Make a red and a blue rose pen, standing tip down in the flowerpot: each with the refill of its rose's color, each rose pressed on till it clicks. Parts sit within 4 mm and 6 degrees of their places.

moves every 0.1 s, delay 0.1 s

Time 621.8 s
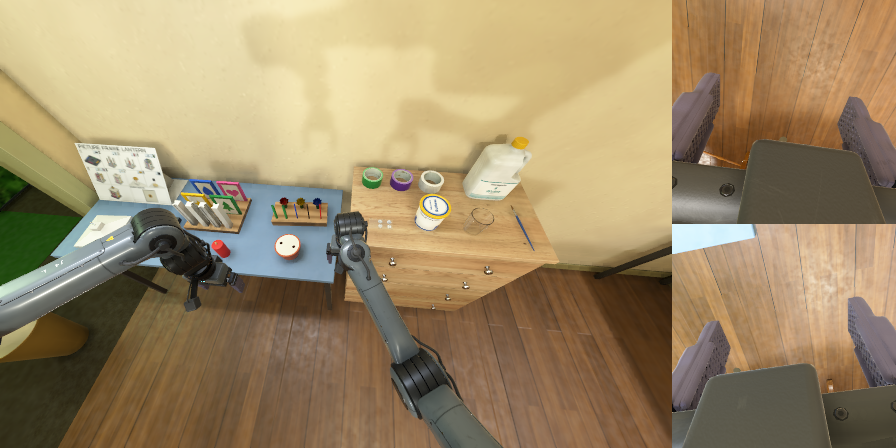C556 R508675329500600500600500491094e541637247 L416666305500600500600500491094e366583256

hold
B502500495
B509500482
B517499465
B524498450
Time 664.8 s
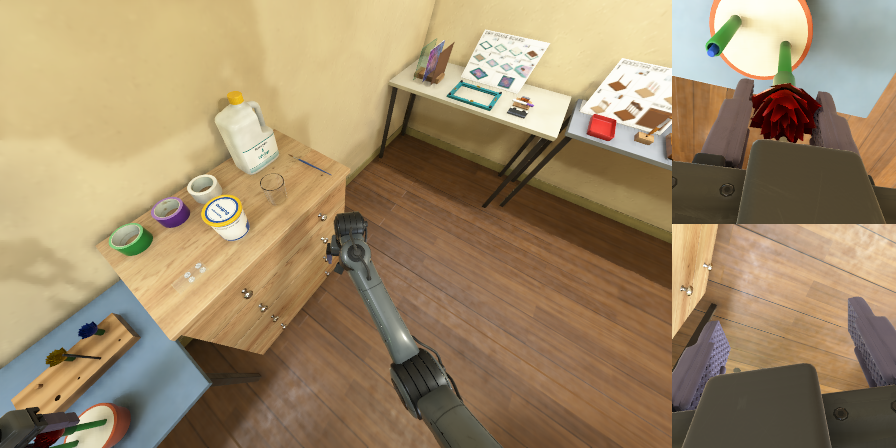C557 R509677330500600500600500492094e542639248 L352666224501600499555500583046e366553166

L500511500e498507500
L501510499
hold
hold
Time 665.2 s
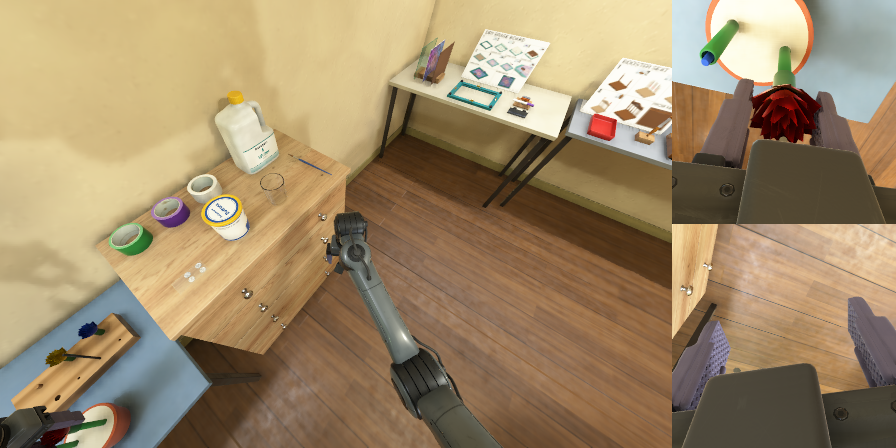C557 R509677330500600500600500492094e542639248 L352669224501600500555500583046e365555166

hold
L501495499
L501486499
L500480499
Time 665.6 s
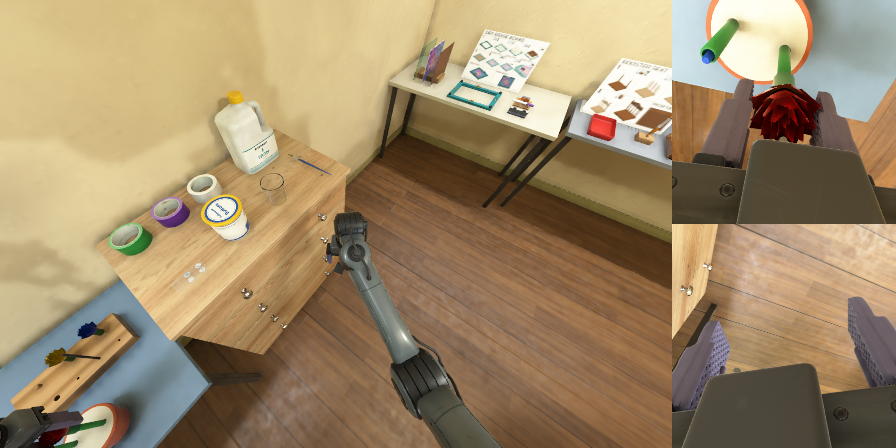C557 R509677330500600500600500492094e542639248 L352667224500600500555500583046e366555166

L500481500
L500488500
hold
hold
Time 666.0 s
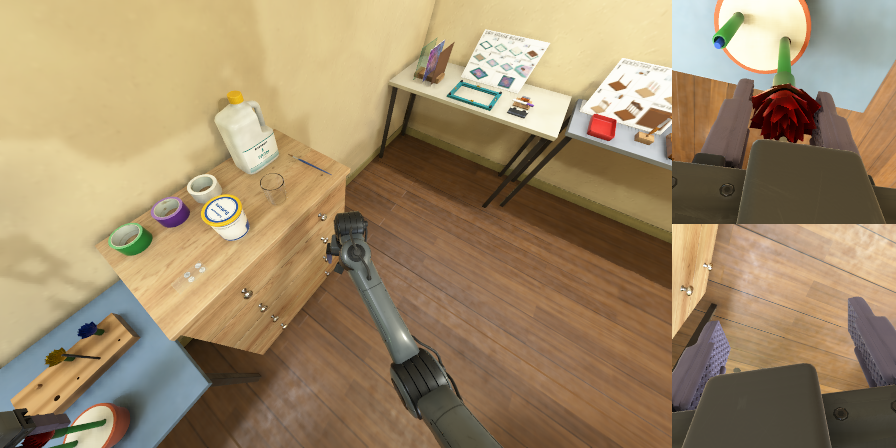C557 R509677330500600500600500492094e542639248 L352661224501600500555500583046e368551164

L500500500
L500501500
L500509500
L500518500
L500519499
L500515499500500500520
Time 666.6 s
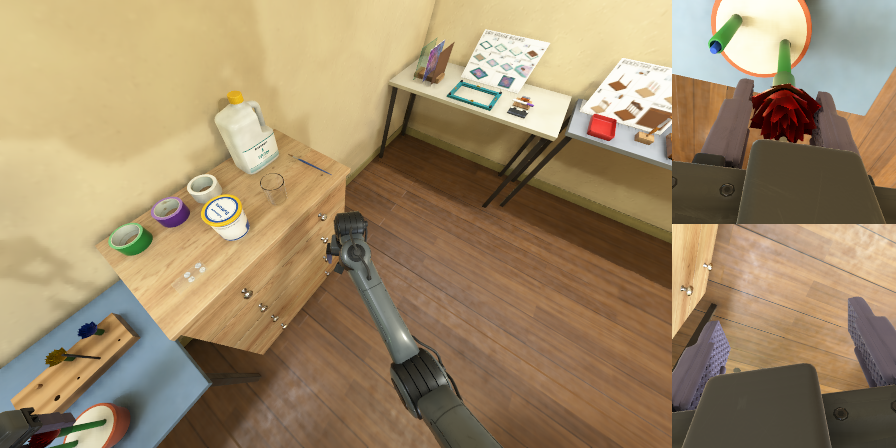C557 R509677330500600500600500492094e542639248 L352665224501600500555500583046e366553165

L500508500
hold
hold
hold
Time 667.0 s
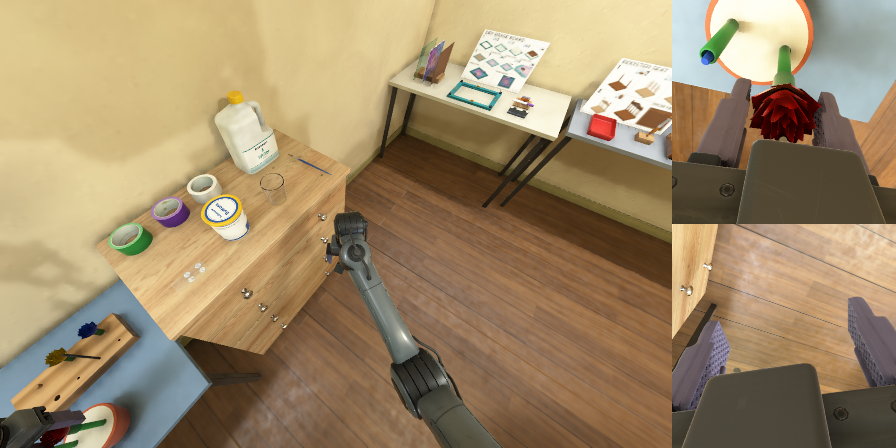C557 R509677330500600500600500492094e542639248 L352669224501600500555500583057e365554167

hold
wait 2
L500491500e503499495
L500479500e507493490
L500466500e510487489
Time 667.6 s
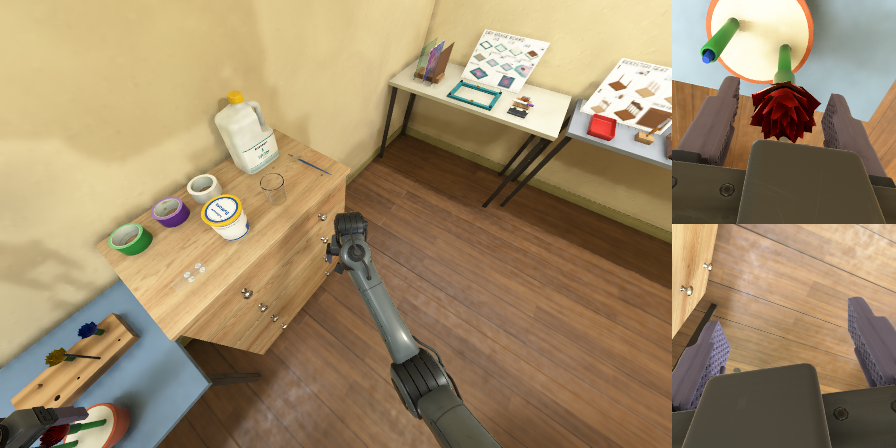C557 R509677330500600500600500492094e542639248 L352667224501600500555500583066e366554166

L498458502e511483490
L490462513e502489502
L481473525
L474485536500500500500
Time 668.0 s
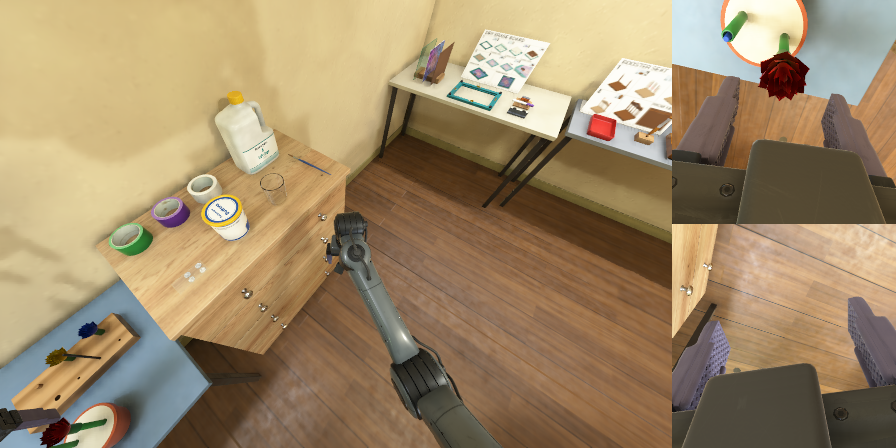C557 R509678330500600500600500492094e542639248 L350651226500600500555500583066e369549163

L471495540
L470500542e480499544
L469501542
L469501542
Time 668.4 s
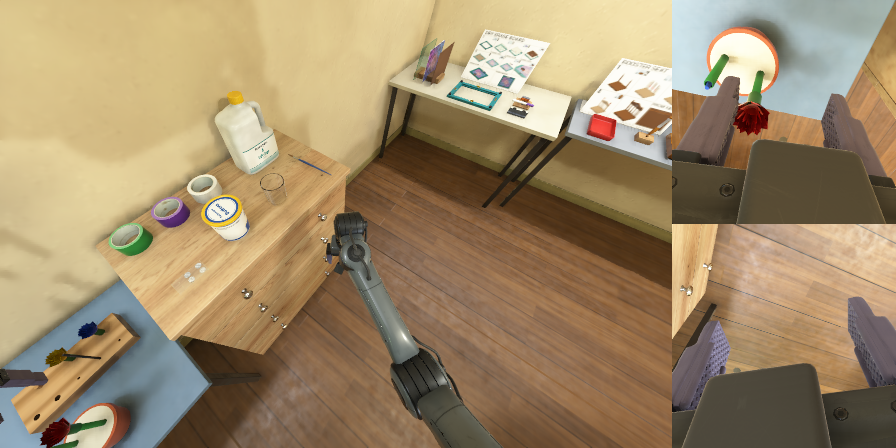C557 R509677330500600500600500492094e542639248 L338647243501600500555500583066e361549179

L470500542e487510543
L469500542e490508546
L469501541e492512548
L472510538e494518548
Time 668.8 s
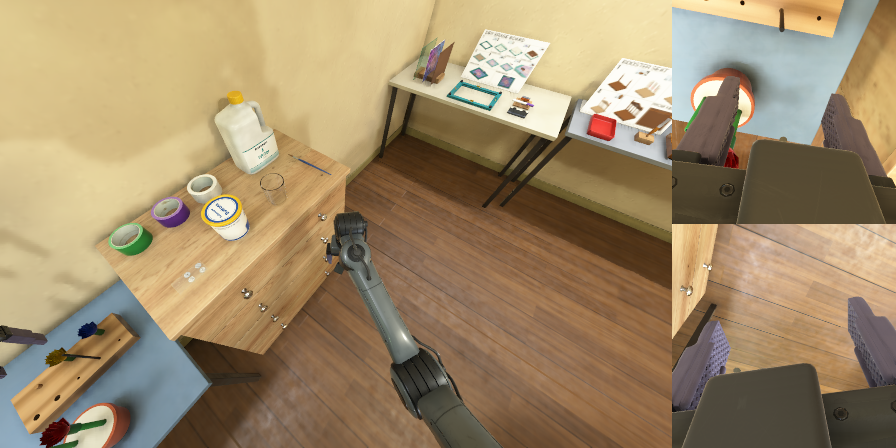C557 R509677330500600500600500492094e542639248 L324647261501600500555500583066e354553199

L475521533e496528543
L483535523
L490546514
L494549507
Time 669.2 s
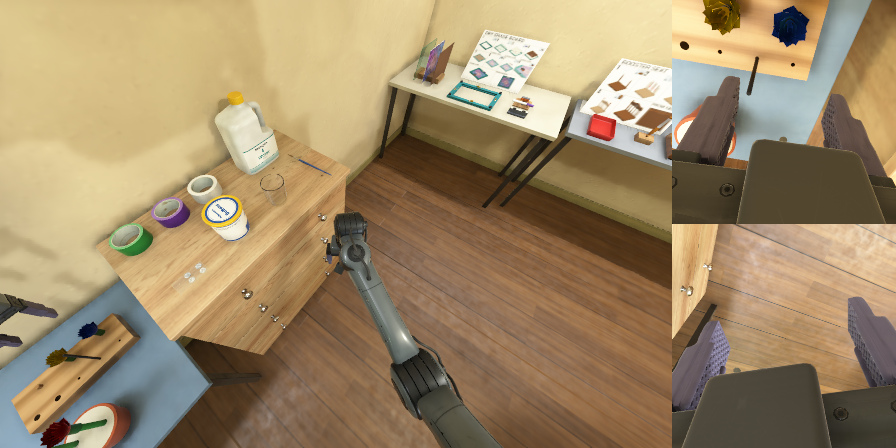C557 R509678330500600500600500492094e542639248 L314657275501600500555499583066e352565218

L496547504
L497536502
L499525501
L499512500
